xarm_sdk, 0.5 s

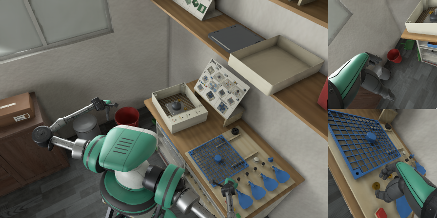R 323 -462 833, 1 0 -100, 100 -7 1, 38, tips 15 20 124, 24 73 125, 7 73 126, -10 40 66, -21 39 60. L 365 405 1096, 0 0 -100, -91 -42 0, 96, tips 15 12 123, 21 -106 124, 4 -106 125, -13 -107 122, -28 -104 102. Base. Camera -395 -381 2271, 60 30 -74, 44 -90 -1
right.set_servo_cartesian([322.9, -462.3, 832.6, 179.4, 0.0, 85.8])
right.set_gripper_position(336)
right.move_thumb(14.7, 20.4, 124.2)
right.move_index(23.8, 73.1, 125.3)
right.move_middle(6.7, 73.5, 125.5)
right.move_ring(-9.9, 40.4, 66.1)
right.move_little(-21.0, 39.1, 59.5)
left.set_servo_cartesian([365.1, 404.8, 1095.6, -179.8, 0.0, -64.9])
left.set_gripper_position(850)
left.move_thumb(15.1, 12.0, 123.1)
left.move_index(21.1, -105.7, 124.2)
left.move_middle(4.0, -106.2, 125.3)
left.move_ring(-12.5, -106.9, 121.5)
left.move_little(-28.1, -104.4, 102.2)
base.move(0.0, 0.0, 0.0)

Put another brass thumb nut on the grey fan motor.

right.set_servo_cartesian([322.7, -463.8, 804.2, 179.3, 0.1, 85.8])
right.move_thumb(14.5, 20.2, 124.2)
right.move_ring(-10.0, 40.5, 66.0)
right.move_little(-21.6, 38.8, 59.6)
left.set_servo_cartesian([365.3, 404.8, 1095.6, -179.8, 0.1, -64.9])
